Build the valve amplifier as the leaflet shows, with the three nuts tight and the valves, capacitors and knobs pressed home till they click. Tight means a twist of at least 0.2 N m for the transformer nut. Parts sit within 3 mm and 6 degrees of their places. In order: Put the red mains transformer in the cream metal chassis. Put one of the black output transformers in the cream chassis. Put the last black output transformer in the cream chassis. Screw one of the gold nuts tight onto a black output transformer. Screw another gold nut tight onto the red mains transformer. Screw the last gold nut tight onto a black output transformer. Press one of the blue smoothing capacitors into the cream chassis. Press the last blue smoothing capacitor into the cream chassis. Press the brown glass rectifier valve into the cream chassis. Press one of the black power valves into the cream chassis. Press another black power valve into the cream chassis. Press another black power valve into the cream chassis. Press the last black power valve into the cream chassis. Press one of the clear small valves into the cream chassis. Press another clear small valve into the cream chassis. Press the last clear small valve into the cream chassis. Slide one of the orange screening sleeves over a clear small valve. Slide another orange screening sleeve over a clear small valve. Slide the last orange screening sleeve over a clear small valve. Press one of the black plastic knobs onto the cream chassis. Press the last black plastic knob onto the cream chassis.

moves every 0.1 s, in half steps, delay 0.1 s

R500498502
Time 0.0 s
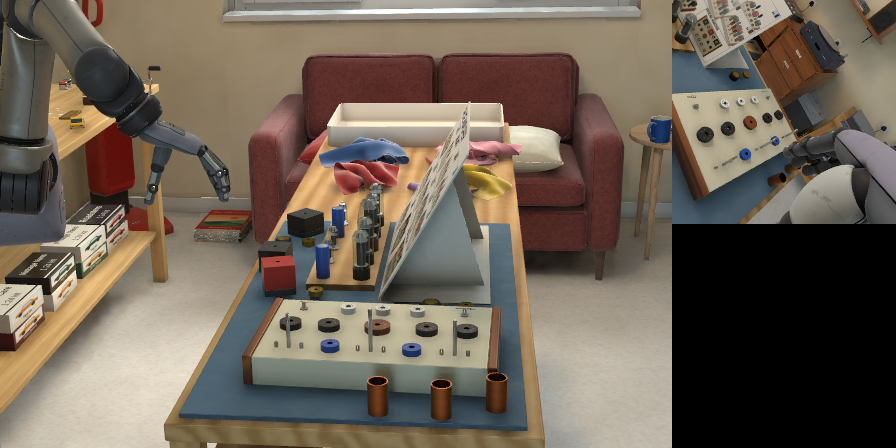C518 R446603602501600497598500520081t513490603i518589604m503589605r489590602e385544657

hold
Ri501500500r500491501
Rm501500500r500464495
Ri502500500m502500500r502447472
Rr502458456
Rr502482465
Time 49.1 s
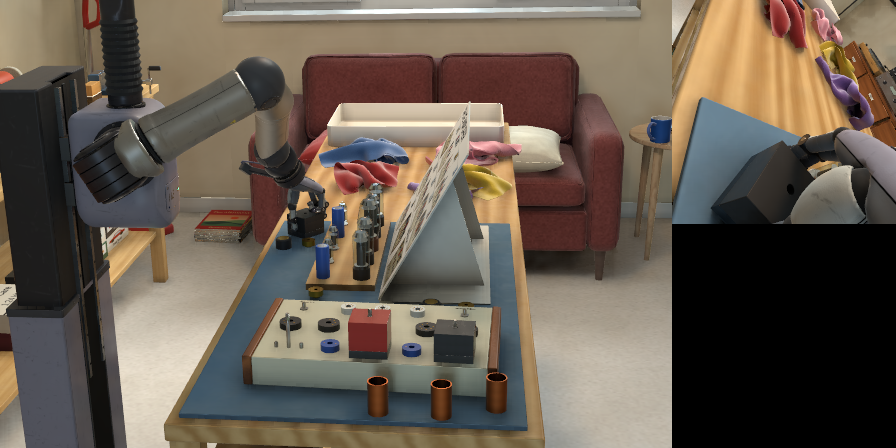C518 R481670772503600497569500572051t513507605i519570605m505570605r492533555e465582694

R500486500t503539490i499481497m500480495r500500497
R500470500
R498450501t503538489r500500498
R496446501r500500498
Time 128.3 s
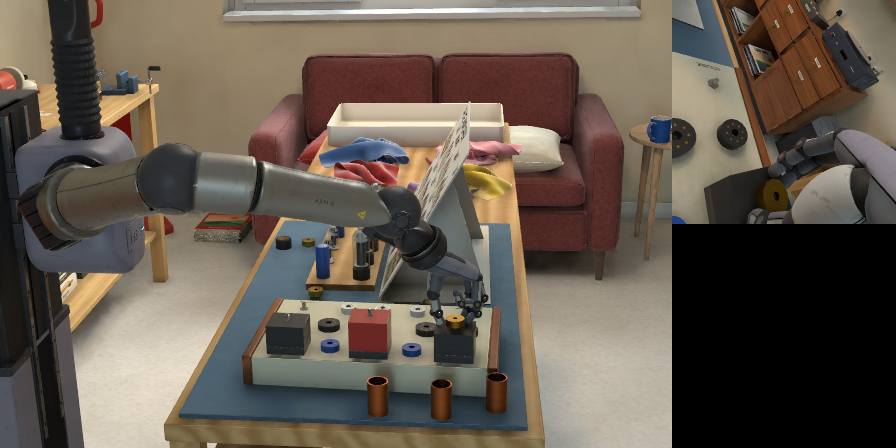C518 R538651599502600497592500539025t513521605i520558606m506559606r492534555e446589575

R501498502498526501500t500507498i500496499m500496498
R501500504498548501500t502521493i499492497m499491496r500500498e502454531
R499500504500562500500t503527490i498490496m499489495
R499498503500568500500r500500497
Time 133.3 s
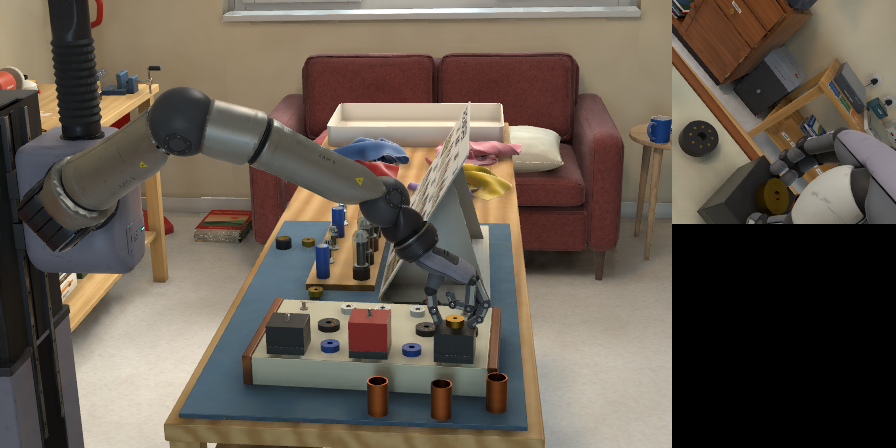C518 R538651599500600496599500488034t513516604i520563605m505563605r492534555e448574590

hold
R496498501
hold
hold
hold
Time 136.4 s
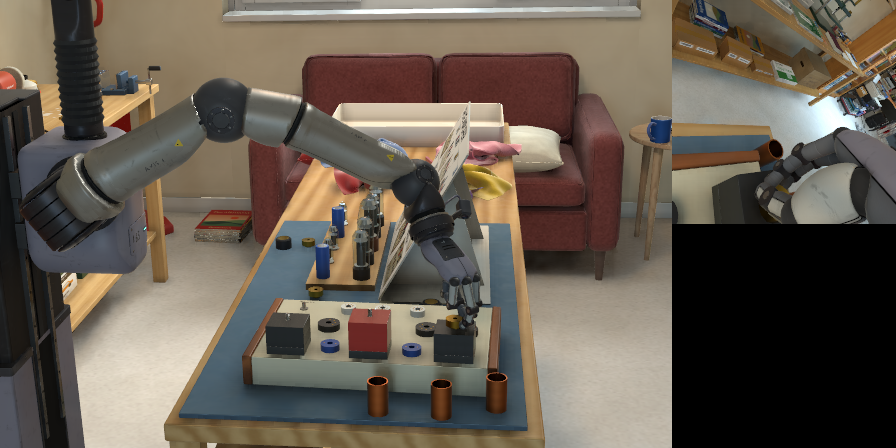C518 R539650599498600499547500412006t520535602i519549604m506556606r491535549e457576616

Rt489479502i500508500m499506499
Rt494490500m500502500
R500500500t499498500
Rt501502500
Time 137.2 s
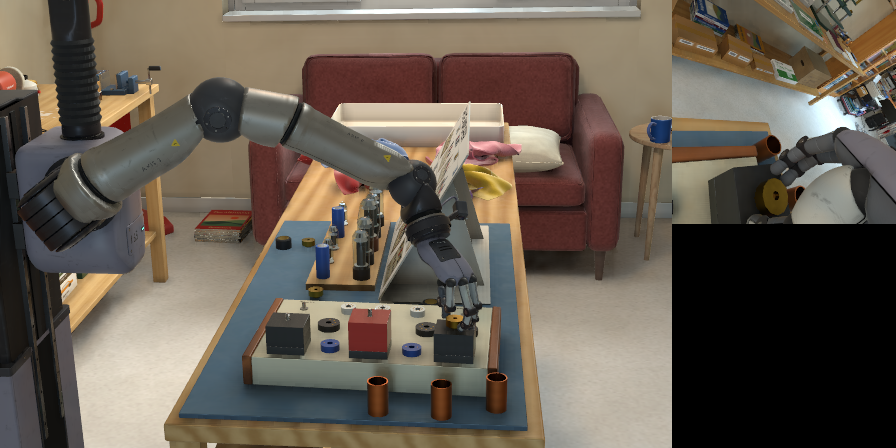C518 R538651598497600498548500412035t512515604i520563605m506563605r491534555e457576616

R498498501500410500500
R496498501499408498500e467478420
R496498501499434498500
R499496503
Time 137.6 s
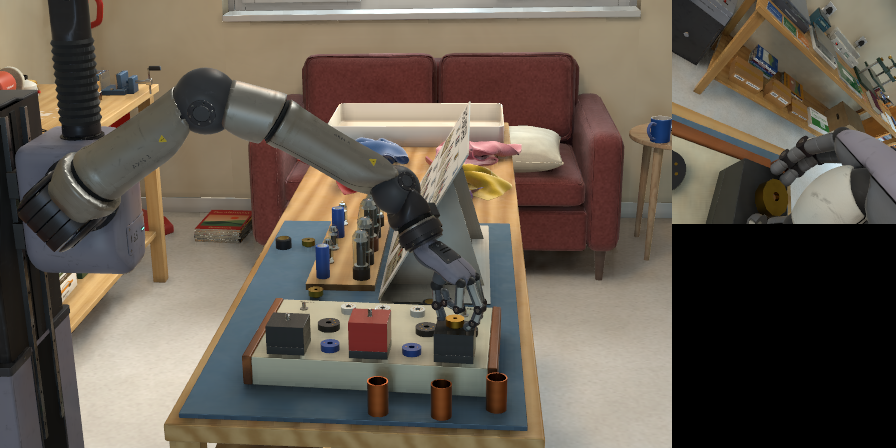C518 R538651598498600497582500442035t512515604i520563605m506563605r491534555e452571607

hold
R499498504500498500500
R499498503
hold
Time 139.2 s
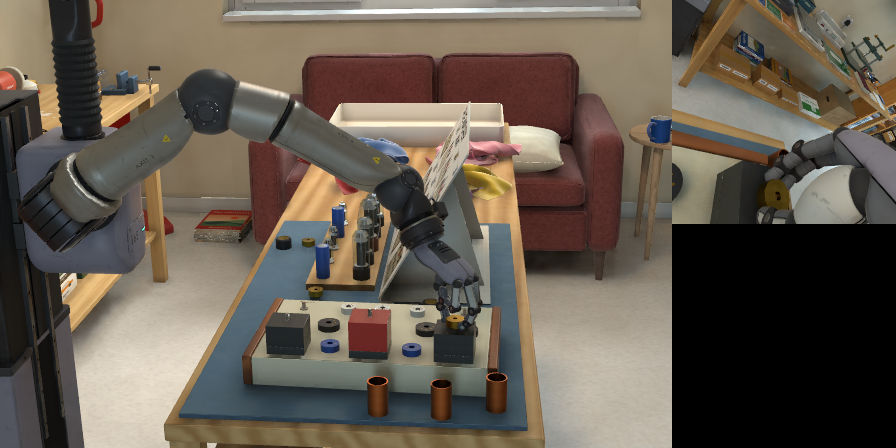C518 R538651599498600498566500424017t508524603i520552604m505556605r491534552e454572613

R497498499498564501500t511531486m500482492r500501498
R497498499500564500500t513528488i497489496m501484493r500501498
R495498497500560500500t516526489i497491497r500501498
R493498498500544500500t518524491i497493497m500486494r500501498
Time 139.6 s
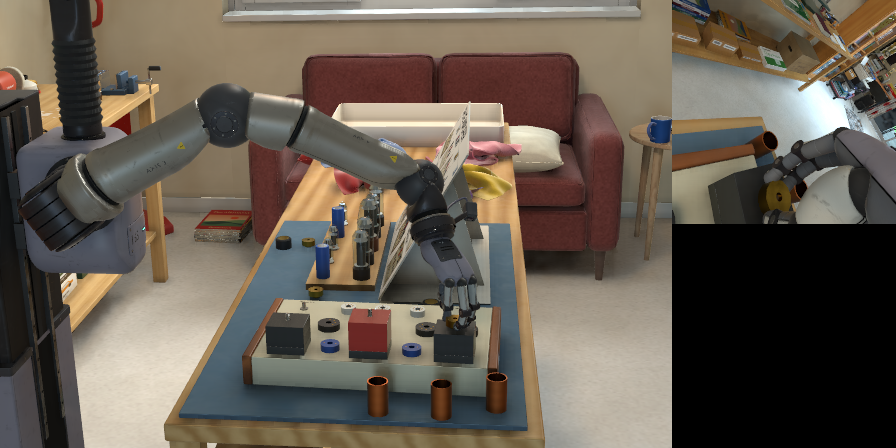C518 R538651599497600499533500406015t503525603i521550604m505556605r491535549e459579619

Rt519521493i497495498m499487495
Rt519519494i497495498m498488495r500501499
Rt517518494
Ri498491497
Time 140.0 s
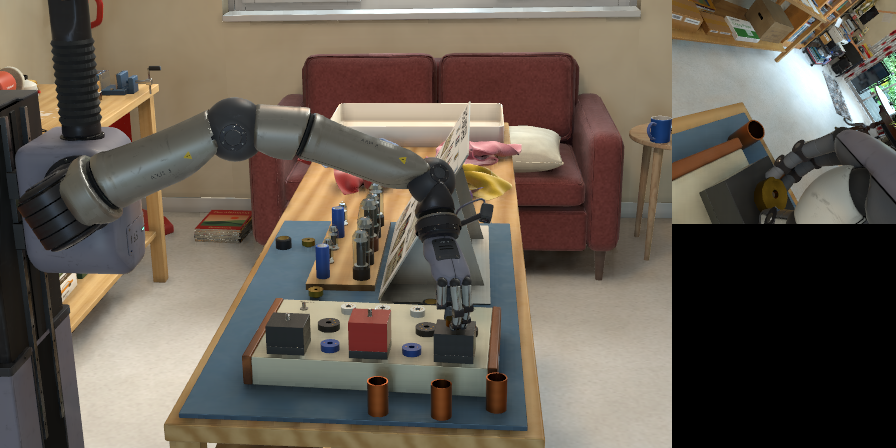C518 R537651598497600499515500401017t507524603i520554605m506555605r491536547e461584620

Rt511515496i498493498m500492497
Rt504505499i499498499m500497499
Rt500499500i500501500m500501500
Rt501498500i500502500m500502500
Rt502497500i500503500m500503500
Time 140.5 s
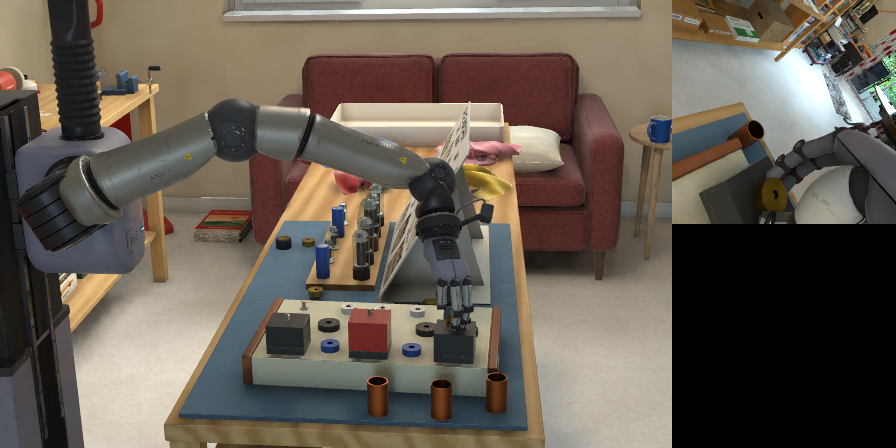C518 R537651598497600499515500401020t505522603i520555605m505556605r491536547e461584620

Rt502496500i500504500m500504500
Rt504489500i500511500m500511500r500499504
Rt504491500i500509500m500508500r500498505
Rt504494501r500498506
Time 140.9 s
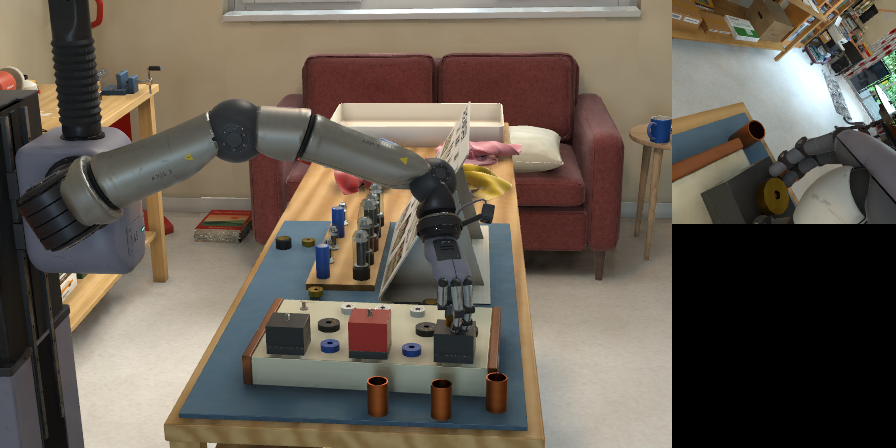C518 R538651598497600499515500401036t509515604i520563605m505564605r491536549e461584621

hold
Rr500499503
Rt501501500m501500500
R499496503
hold
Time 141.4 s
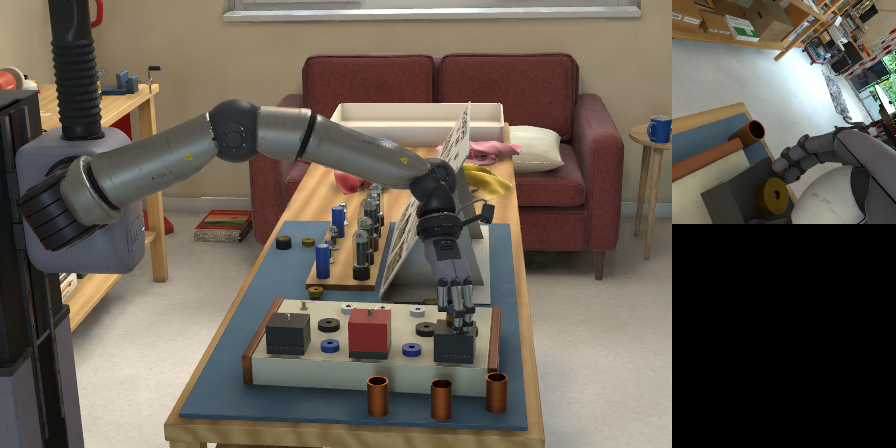C518 R538651598497600499515500401042t512512604i520566605m505566605r491533555e461584621

hold
hold
R496470501500496500500
R492446507500492500500e483464493
R477430533500482500500e465432501
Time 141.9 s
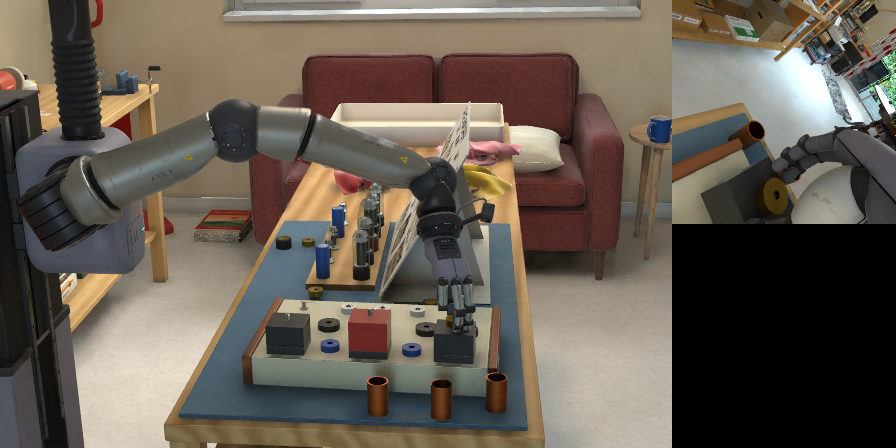C518 R538650598496600499515500401042t512512604i520566605m506566605r491533555e461584621

R458438565500470500500
R443458593500462500500
R434480606500458500500
R431492610500458500500
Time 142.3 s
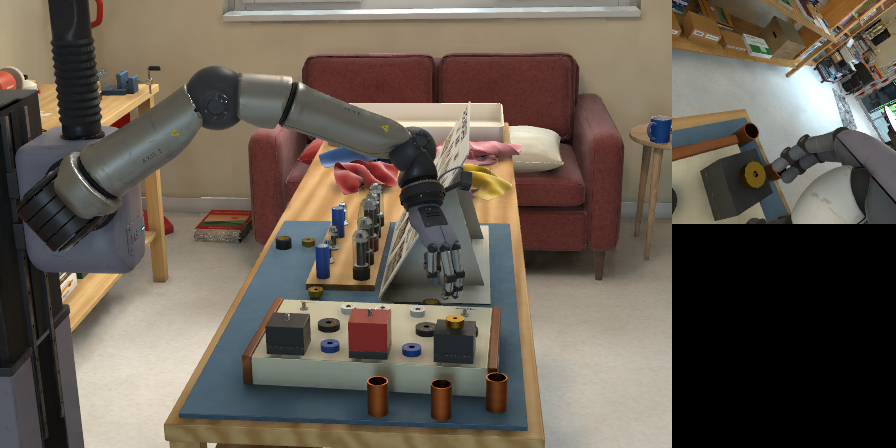C518 R532640607497600499530500405042t512512604i520566605m506566605r491533555e454571623

R431496610500458500500e440442535
R431494610501458502500
R429496610501458502500
R429498610501456502500e452464514
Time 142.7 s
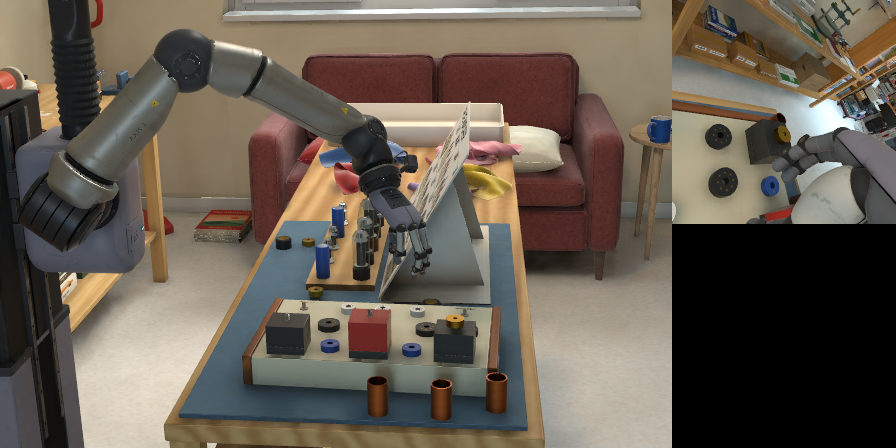C518 R521639626498600498553499415042t512512604i520566605m506566605r491533555e443559629

R430502612500456500500e461472498
R434500611502458499500e472478491
R436500610503458501500e478484492
R436504610501458502500e487490494
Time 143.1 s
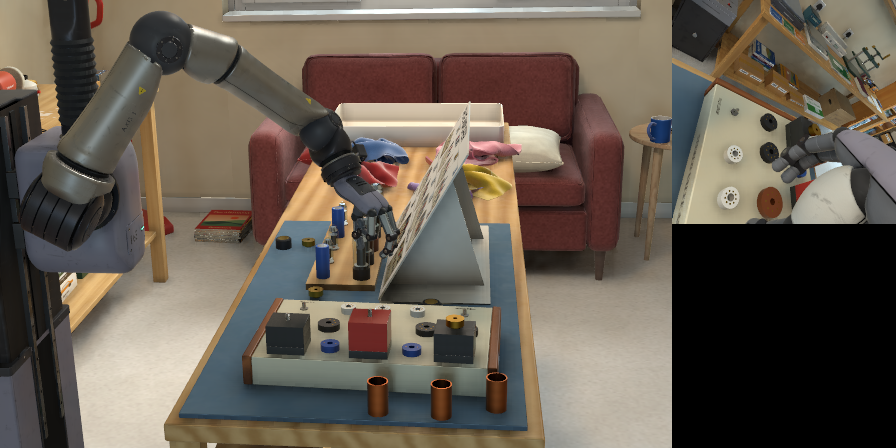C518 R509639645498600497573499432042t512512604i520566605m506566605r491533555e435554631

R436514610501458502500e500500494
R438524610500458500500e508506506
R441536606502458499500e518514511
R443554601502456499500e531524517
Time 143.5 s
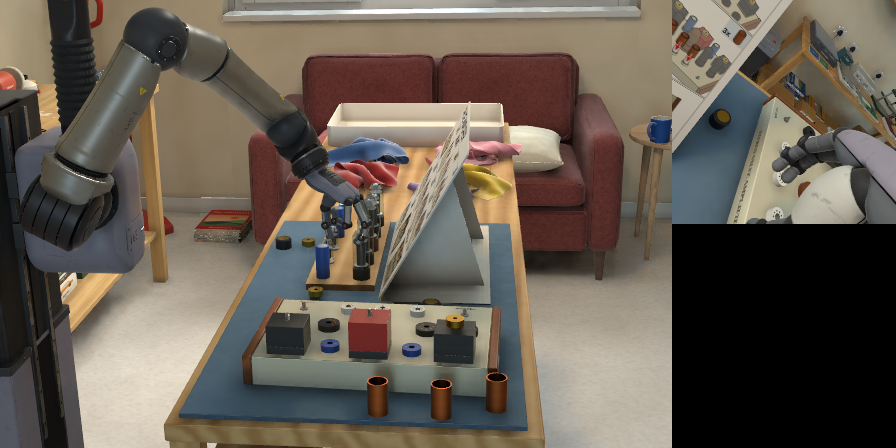C518 R498641664499600497588500452042t512512604i520566605m506566605r491533555e434553631

R444570592503456501500e537534523
R452582577501460502500e544542525
R462584561501464502500e546546525
R473578541500474500500e547548516
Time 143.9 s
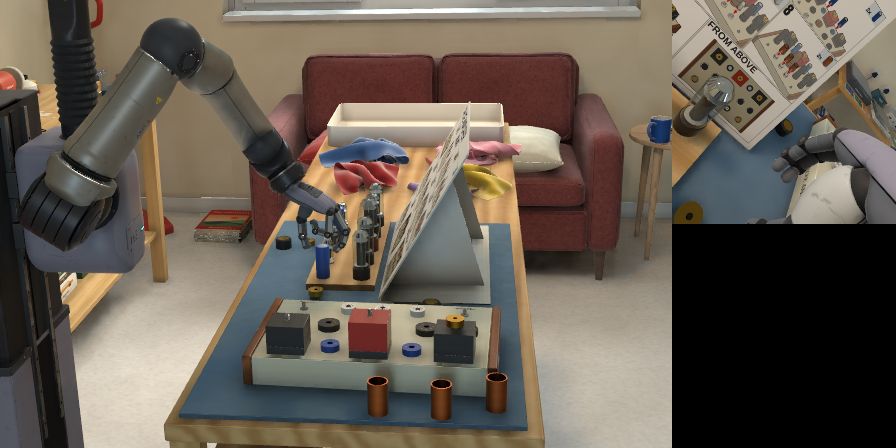C518 R489652680499600497597500476042t512512604i520566605m506566605r491533555e440558635

R484566522502484499500e545546508
R494544506e530532501
hold
hold
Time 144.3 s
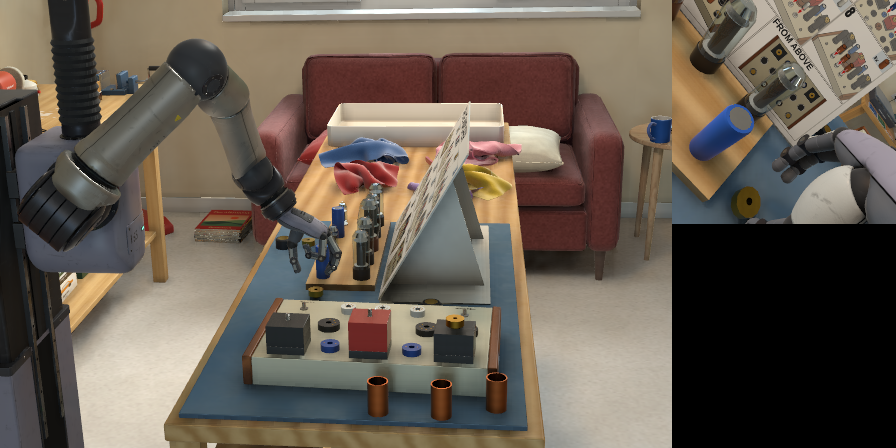C518 R486664686500600497599500488042t512512604i520566605m506566605r491533555e447566637

R498500501
hold
R500502500
R501520497e518518496
R504538494498500501500e532536494
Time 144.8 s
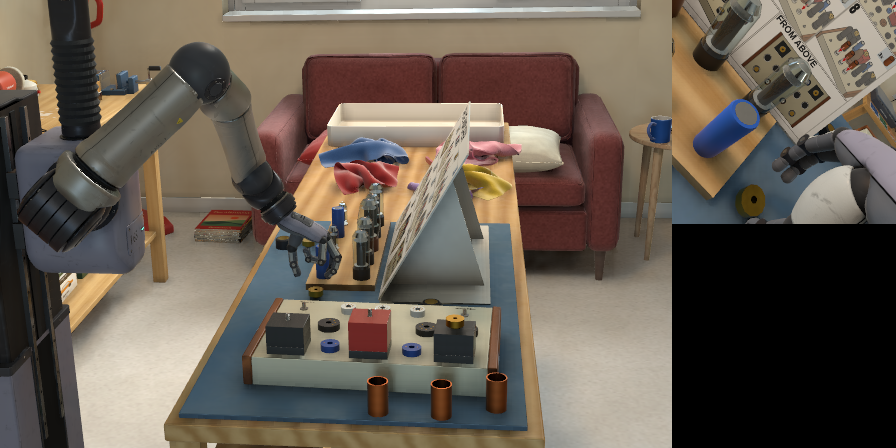C518 R486665686500600497599500488042t512512604i520566605m506566605r491533555e448567637

R504542494e535540490
R503532497e527534491
R499520498e520524491
R497512499e516520490
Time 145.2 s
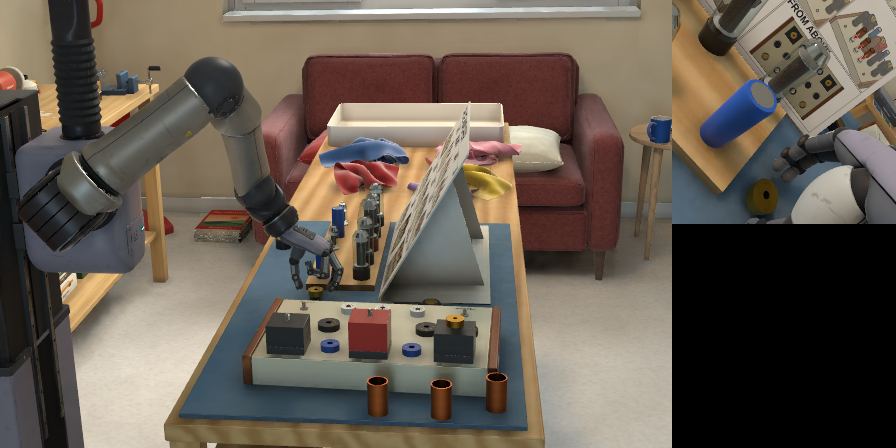C518 R487671685499600496599500488042t512512604i520566605m506566605r491533555e453572636

R499508498
R500504500
hold
hold
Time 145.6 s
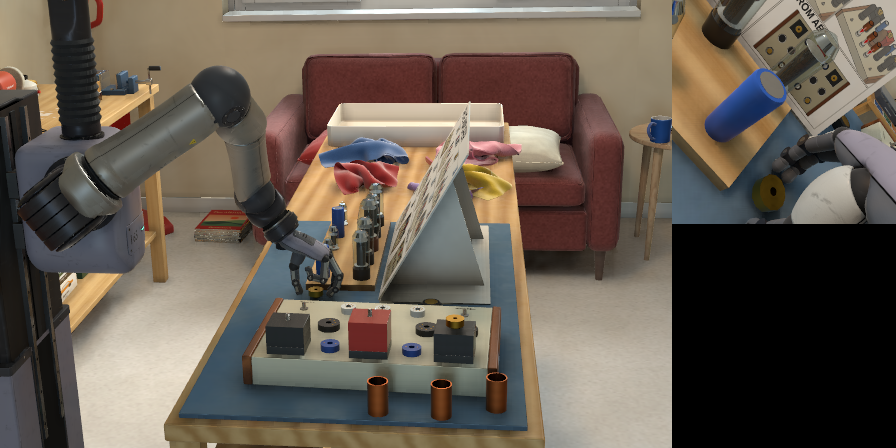C518 R487673684499600497599500488042t512512604i520566605m506566605r491533555e455575635

hold
Rt500508500i500492500m500492500
Rt500512500i500488500m500488500
Rt500506500i500494500m500494500
Rt501506499i500498500m499498499
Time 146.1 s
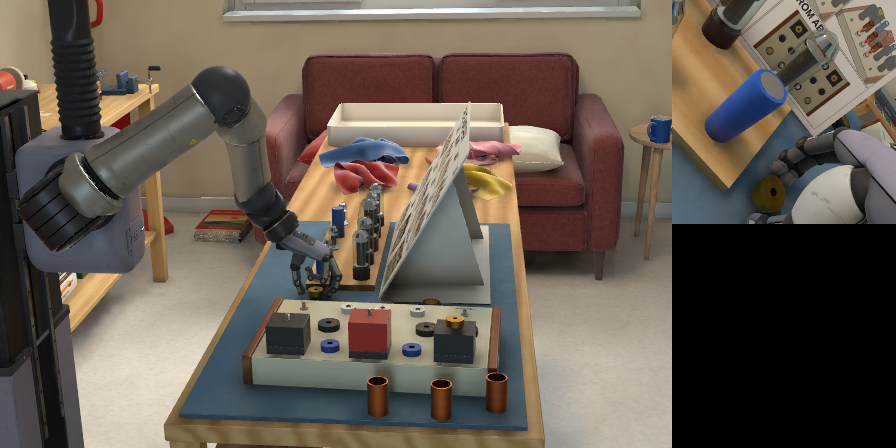C518 R487673685499600497599500488029t512518604i520560605m506560605r491533555e455575635

Rt501512497i499495499m499496498r500501498
Rt502519494i499491498m499491497r500500497
R500494500t501514496i499492498m500493498
R498486501t501514496i499491498m500492498r500500498
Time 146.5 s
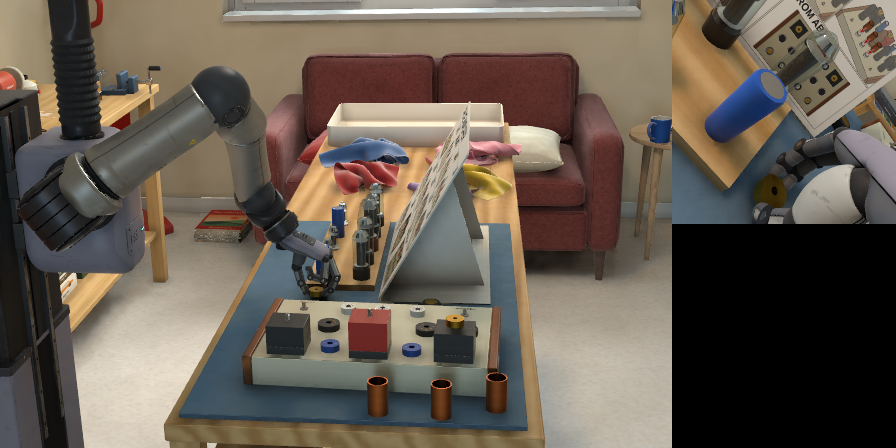C518 R487673685499600496599500488020t513524604i520557605m505556604r491534553e455575635

R498470501t501514496r500500498
R498454501t501515496r500500498
R499452503t501516495m500492497r500500498
Rt501517495r500501498
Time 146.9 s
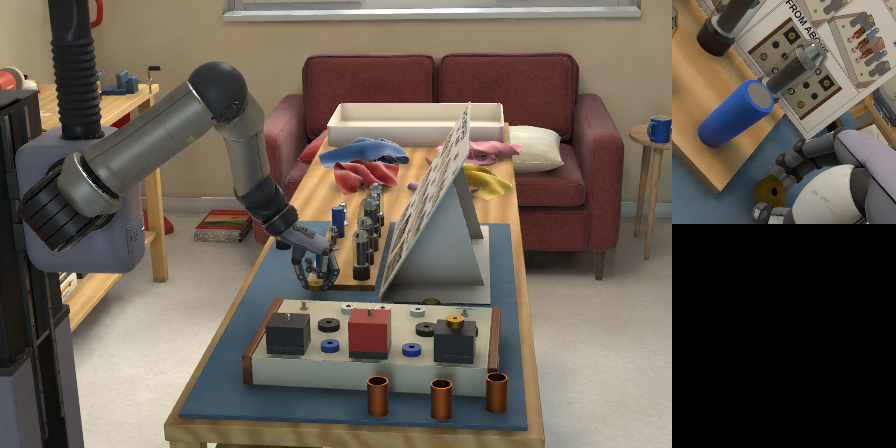C518 R487669685499600497599500488019t513524604i520556605m505556605r491534551e454573633

R498486501i499491498r500501498
Rm500491497
hold
Rt502517494r500501499
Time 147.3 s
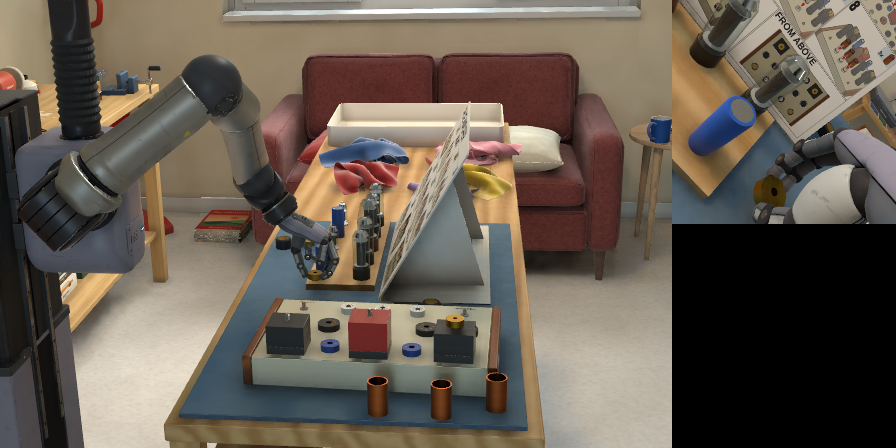C518 R486665685499600496599500488019t512524604i520556605m505556605r491535548e452570632

hold
hold
R500500500
hold
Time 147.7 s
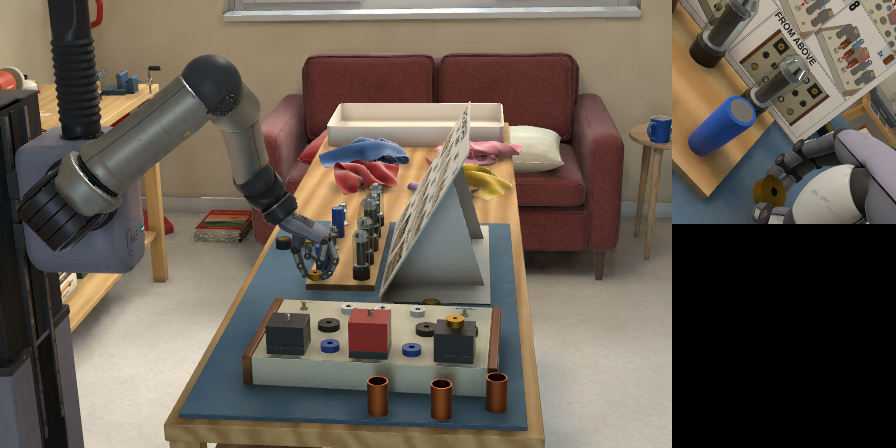C518 R486665685499600496599500488019t513524604i520556605m505556605r491536547e452570632

hold
R503462497500478500500
R505424490500456500500e480462427
R508390474502436499500e467452382
R510384454502426499500t501516495r500501499e461462357
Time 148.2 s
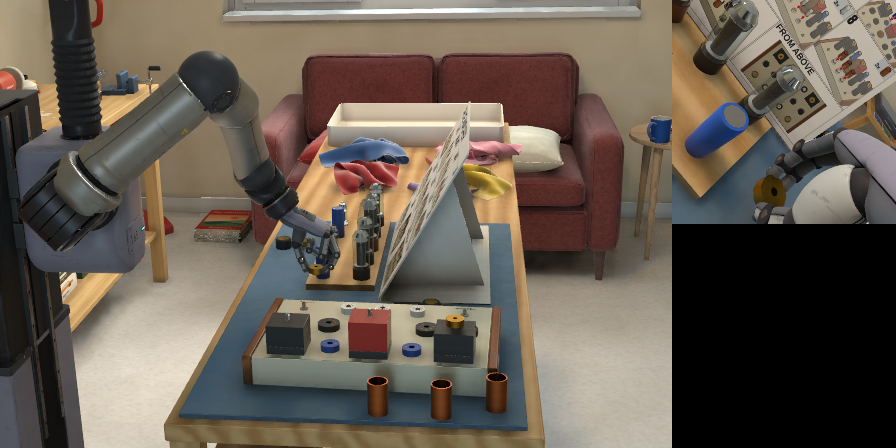C518 R487660684500600496600500499019t513524604i520556605m505556605r491536547e451567627

R517388431500422500500e454480338
R522400415500420500500e454508330
R528420400500422500500e460542330
R533440390500422500500e468574340
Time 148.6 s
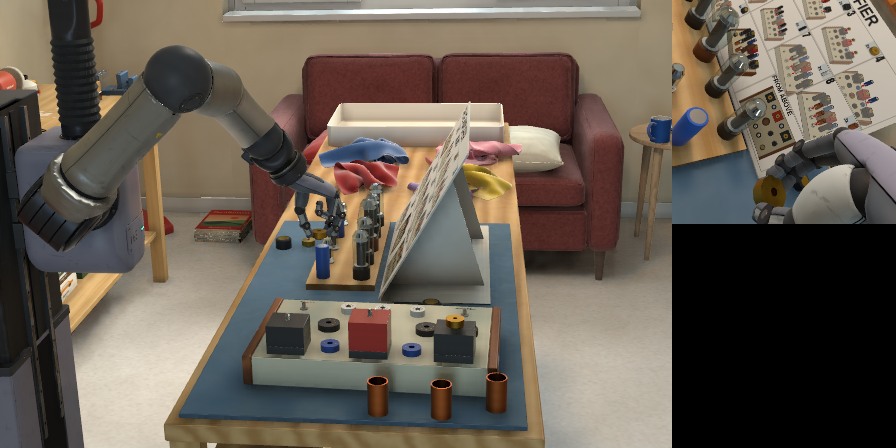C518 R490641674501600497591501542019t513524604i520556605m505556605r491536547e444563601

R535462379499422498500e475600356
R535480370499420498500e478612379
R533492367499418498500e483610406
R535498366498418501500e490594438
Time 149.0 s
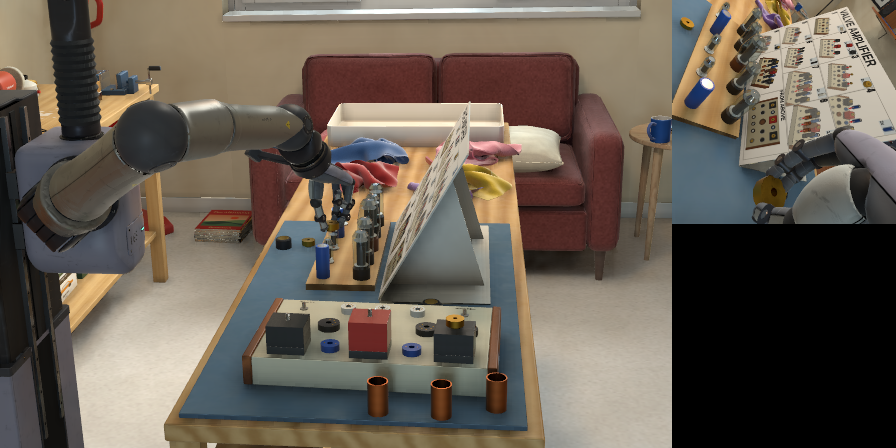C518 R496633655502600498562500578019t513524604i520556605m505556605r491537546e439578575

R536498368498418501500e501574466
R536498368500418500500
R535498370500418500500
R533500373500418500500
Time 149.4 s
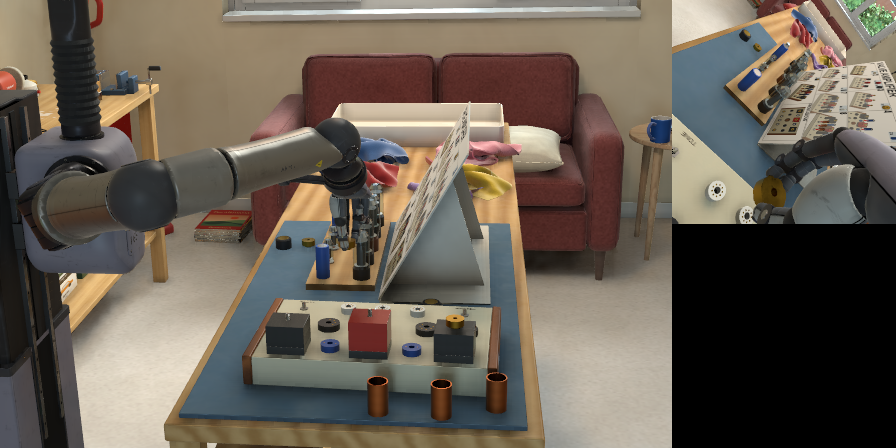C518 R502632631503600500519500598019t513524604i520556605m505556605r491537546e438592567

R532510382497422499500
R530524393497428499500
R522542427497446499500
R511554463498468501500t502515495i498492497
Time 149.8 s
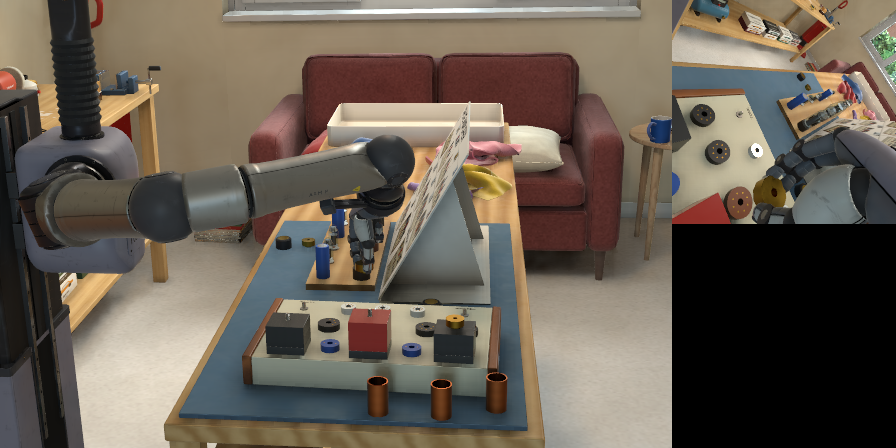C518 R507634610503600502474499596019t513524604i520555605m505556605r491537546e444597571

R503544491
R498524501
Rt502517495
hold
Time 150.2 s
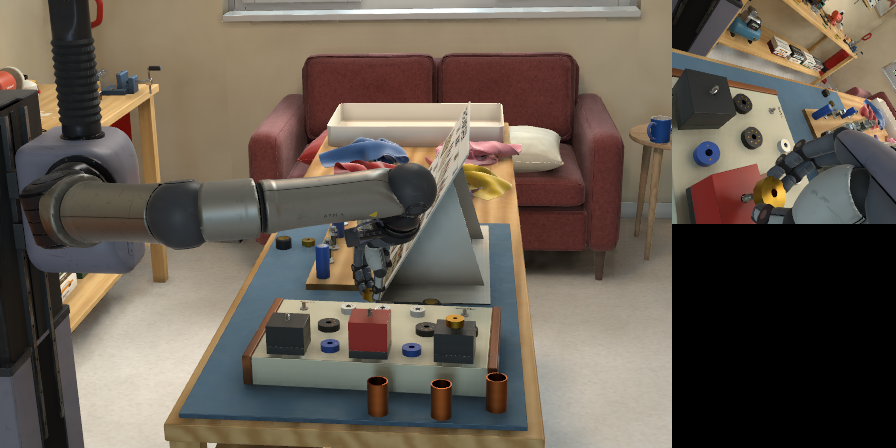C518 R509642605503600502460499592019t513524604i519555605m505555605r491537546e448600573

hold
hold
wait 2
R499496504
hold
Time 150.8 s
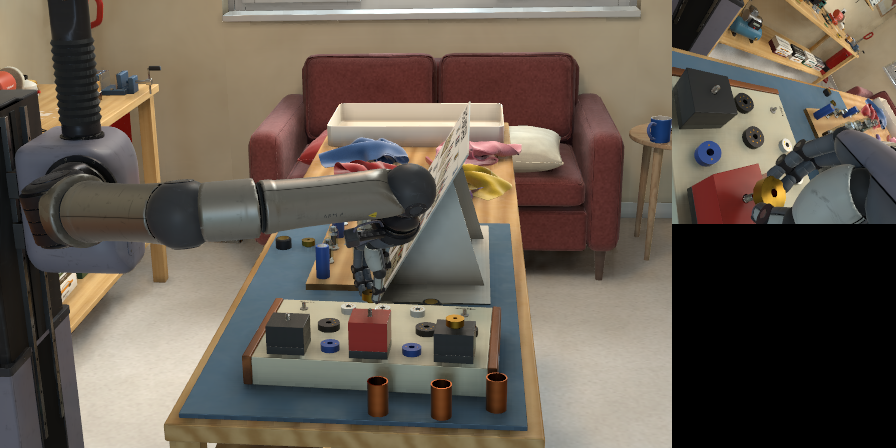C518 R509642605503600502460499592019t513524604i519555605m505555605r491537546e448600573

hold
hold
R497502503
R495508504t501517494m500491496
R494512502
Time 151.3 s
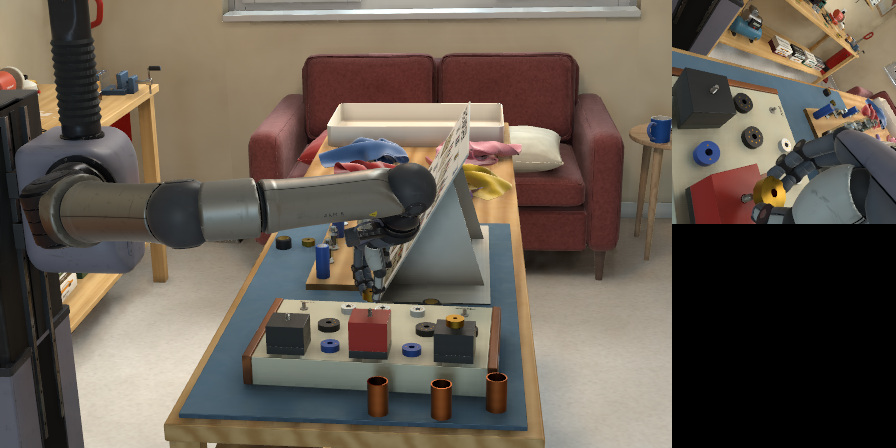C518 R509642605503600502460499592019t513524604i519555605m505555605r491537546e448600574

R494512502
hold
hold
hold
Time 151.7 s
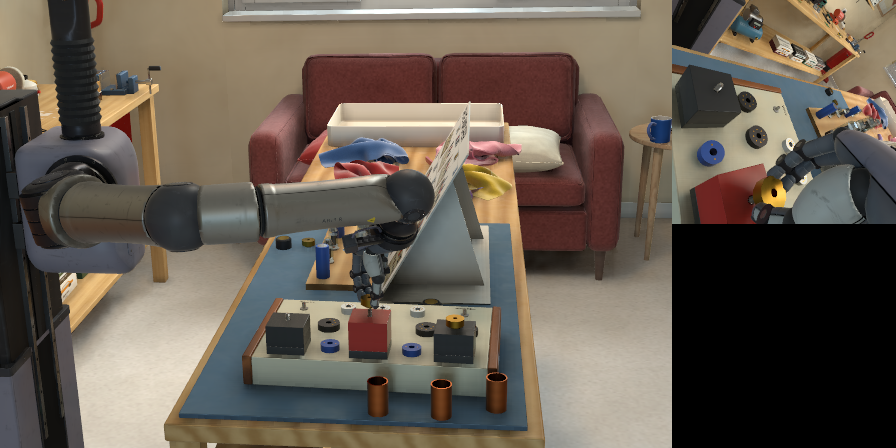C518 R508644605503600502460499592019t513524604i519555605m506555605r491537546e447600573

R499498503
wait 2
R499502503
R499508503
R499512503t500517495i500492498
R497512503e499512496
R497508503
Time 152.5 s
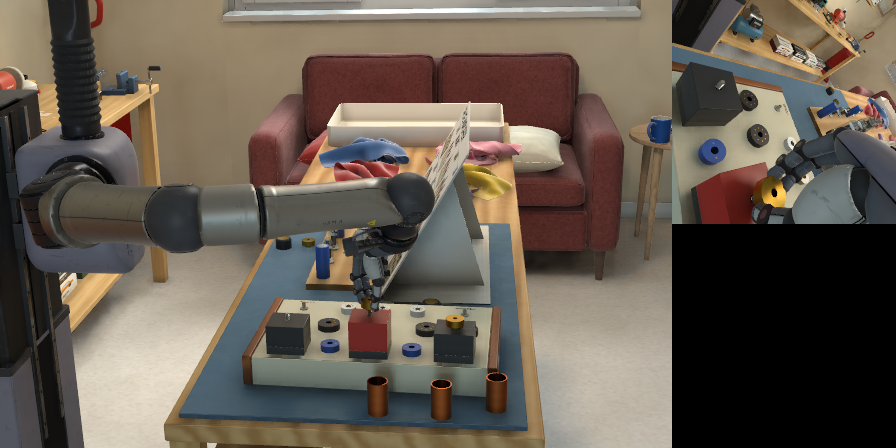C518 R508645605503600502460499592019t513524604i520555605m506555605r491537546e447601573

hold
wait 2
R499500504t501519494i498494498m499492497
R499502504
R499504504
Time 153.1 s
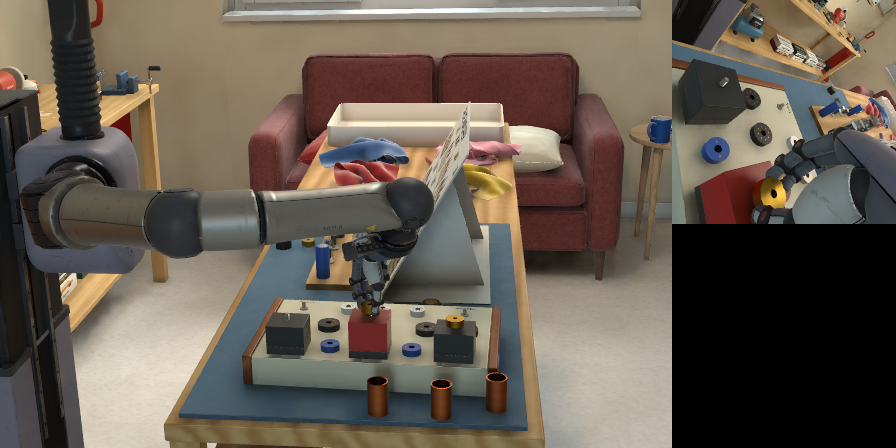C518 R508647605503600502460499592019t512523604i520554605m505555604r491537546e447602572

hold
hold
R501502504498546501500
R501502502498592501500
R499502503500626500500
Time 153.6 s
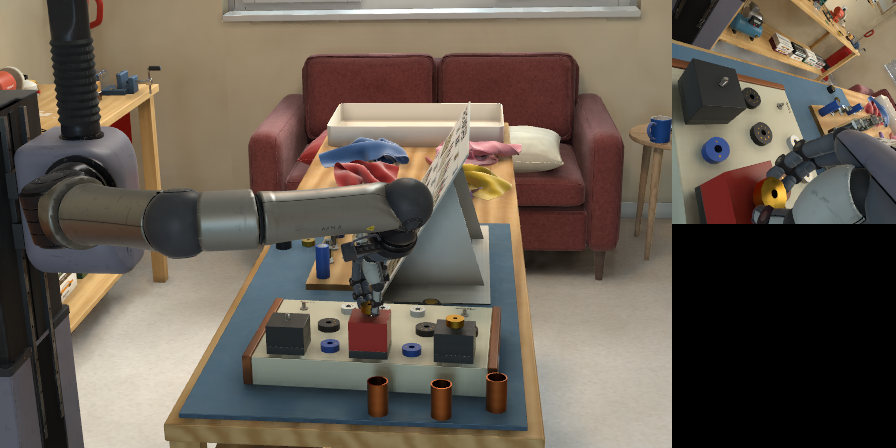C518 R508647605503600501465500594019t512523604i520554605m505555604r491537546e446602571

R499502503501636497500e401494430
R501502502501636497500
R501502502501634497500
R501502504504628499500e441456482
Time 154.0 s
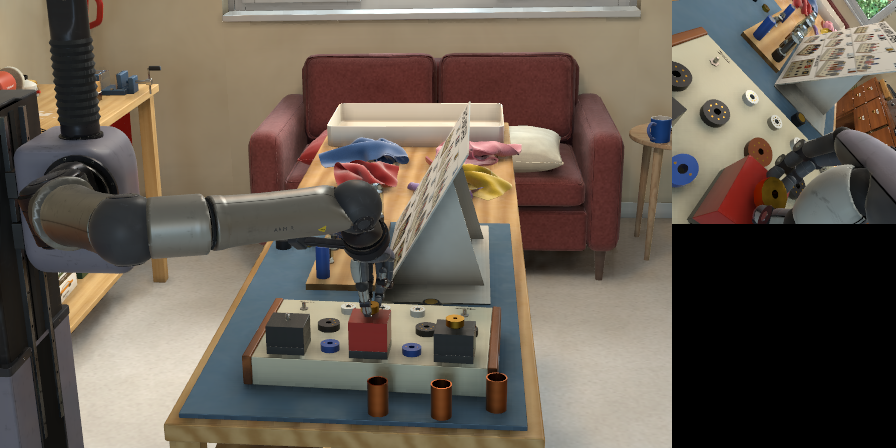C518 R509647605503600497540501592019t511523604i520554605m505555604r491537546e431600560

R501502502504620499500t503519494e459442497
R501502502503614497500
R501502502501612497500
R501502502499612498500
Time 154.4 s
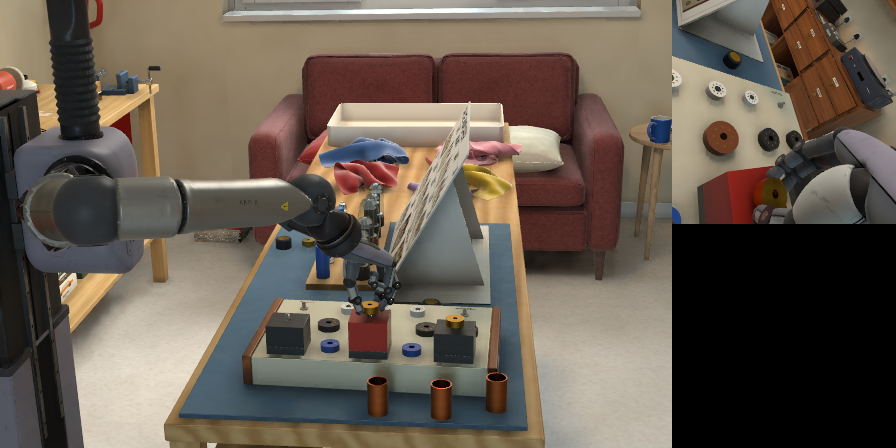C518 R509647604501600497591500542019t512523604i520554604m505555604r491537546e423592558

R501502502500620500500
R501502502500630500500e561452556
R503502501499636498500
R500502500499638498500
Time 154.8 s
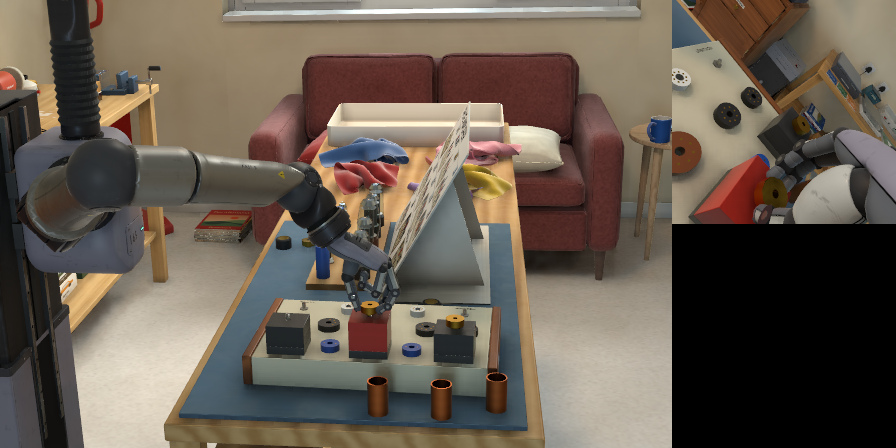C518 R508647604498600497596501473019t512524604i520555605m505555604r491537546e428583565

R500502500497640499500e585476590
R500502500497640499500
R500502500498640501500
R499502503498640501500e572516581
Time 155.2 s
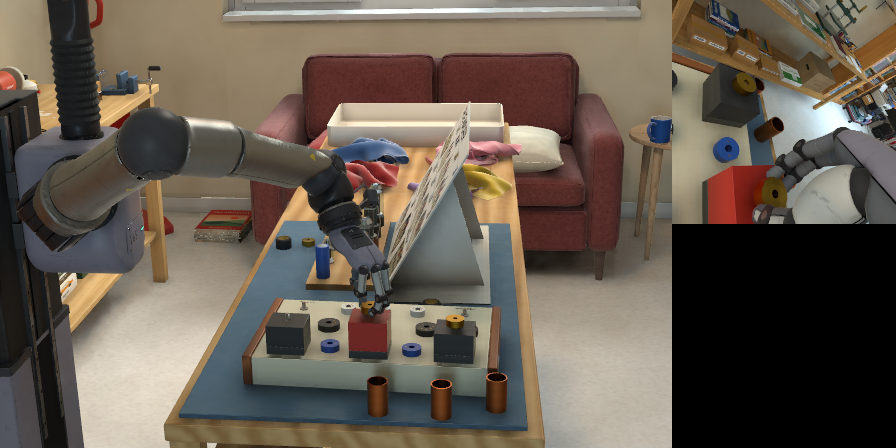C518 R507647603497600499546500411019t512524604i520554605m505555604r491537546e442578579

R498502501498640501500e563512587
R498502501498640501500e551502597
R496502501498640501500e543498604
R497500503498634501500e537508593
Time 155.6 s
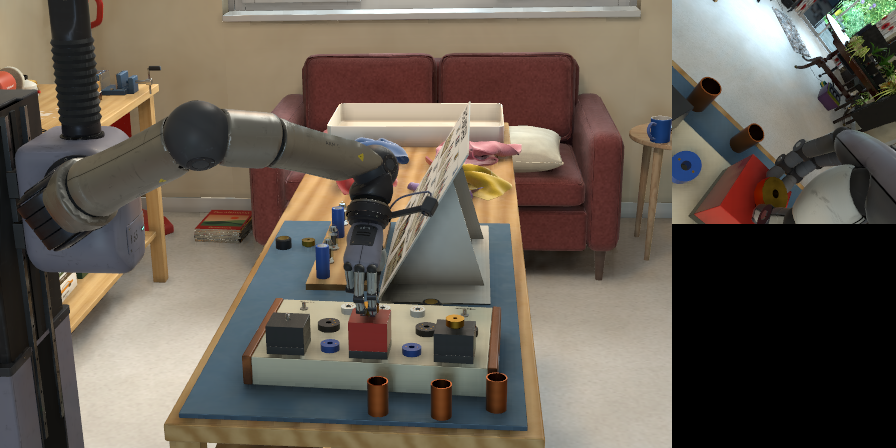C518 R507647604497600501466500406019t512524604i520554604m505555604r491537546e453579594

R499500503499598498500
hold
hold
R499500503500504500500
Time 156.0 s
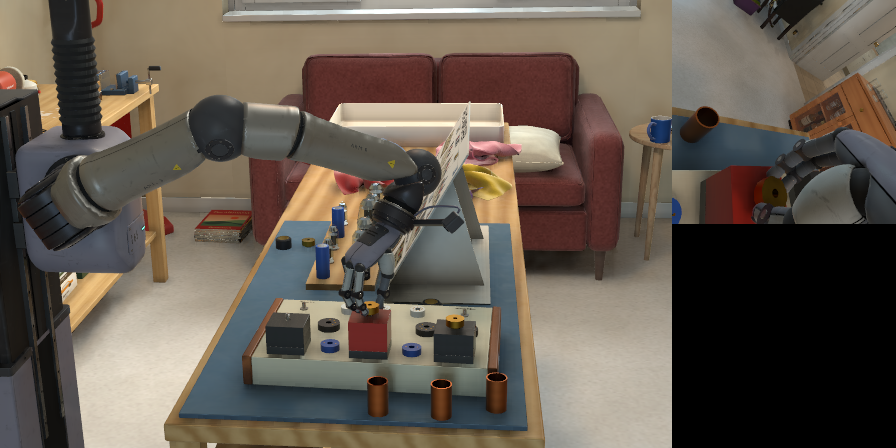C518 R507647604498600502418500443019t513524604i520555605m505555604r491537546e458580605

hold
hold
Rt502515496i499495499m500493498e499496511
R497502503500492500500t501506499i500498500m500497499
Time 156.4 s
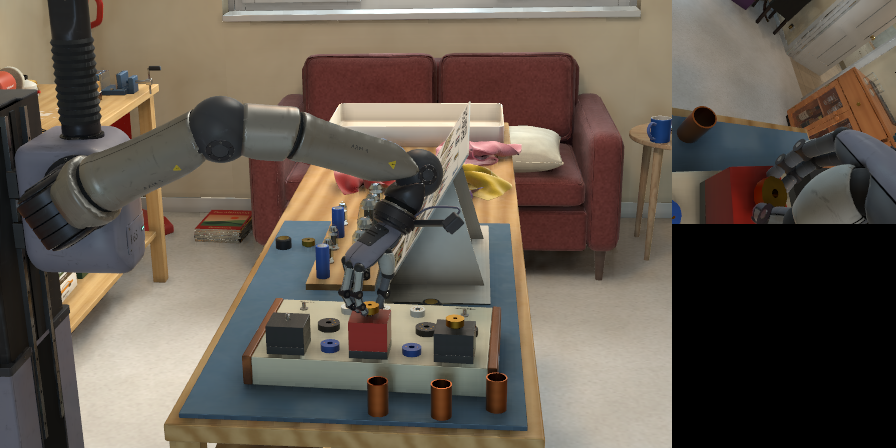C518 R507647605498600503417500445019t513524604i520555605m505555604r491537546e458580605

R497502505500456500500t500499500i500501500m500501500e484462535
R499502503500414500500t500498500i500502500m500502500
R499500503498384501500t499497500i500503500m500503500
R498496501498374501500t499496500i500503500m500504500
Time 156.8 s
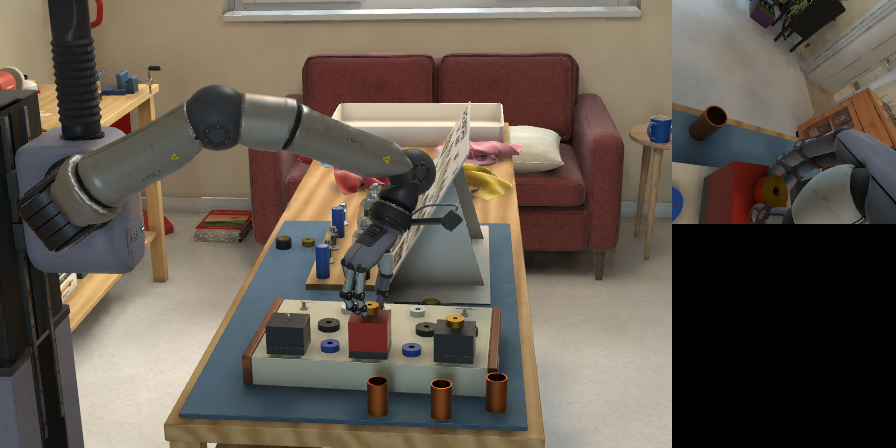C518 R507647605498600502430500428023t514522604i520557605m505557605r491537546e456575610

R498496501500372500500t499495500i500505500m500505500r500498503e443436475
R498498501500372500500r500499504
R499498503500372500500i500502500r500499504e437452445
R499498503500372500500r500499505
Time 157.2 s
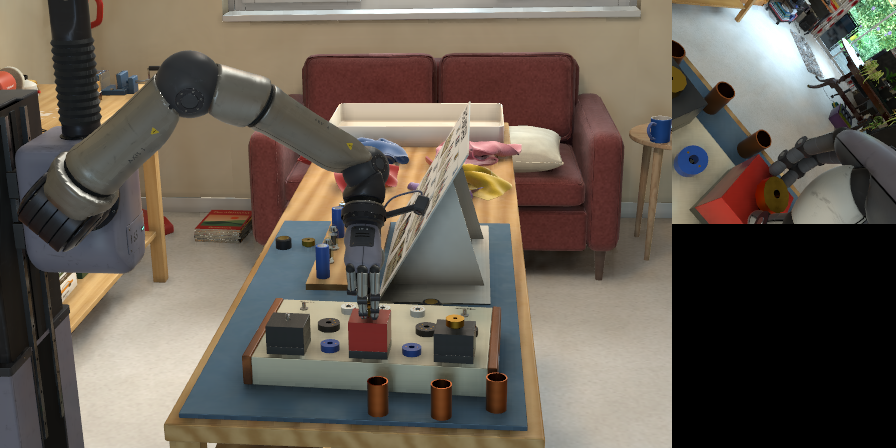C518 R507647604497600500499500400032t512517604i520562605m505562605r491535549e447564607

R497498503500374500500t500499500r500499504e433480415
R497498503502374499500r500499504
R499498503502374499500e435512393
R499498503500374500500
